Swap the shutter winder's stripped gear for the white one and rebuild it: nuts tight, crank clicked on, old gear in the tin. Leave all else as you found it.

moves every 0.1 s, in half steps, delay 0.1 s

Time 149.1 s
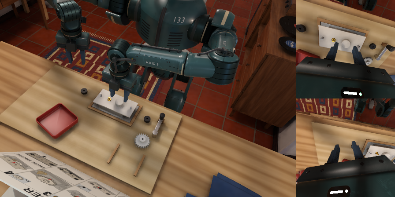C551 R445656421500600500600500497039e405610484 L489668385499600500592501461045e562604367

R497498503502502500500
hold
R500500500
L500500500
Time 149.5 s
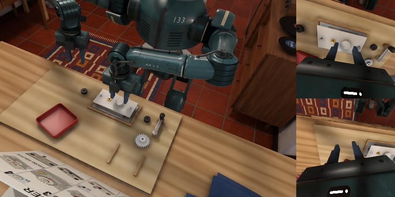C551 R445656421499600500600501496039e405610484 L490669385499600500592501461045e562604367

L500504500
L500510500
L500516500
L498518500
L498520500
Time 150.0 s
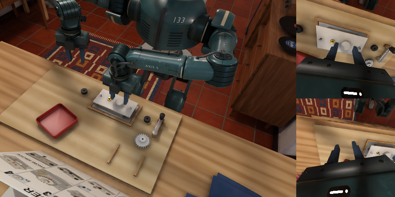C551 R445656421499600500600501496039e405610484 L490671385499600500592501461045e562606367

L500520498
L502516498
L500512498
L500506500
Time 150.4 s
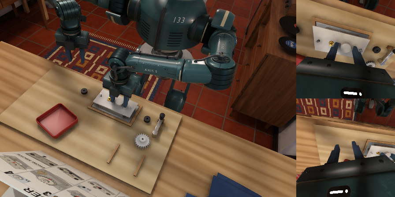C551 R445656421499600500600501496039e405610484 L490675384499600500592501461045e562608366

hold
hold
hold
L500500500500502500460
L500500500500502500460
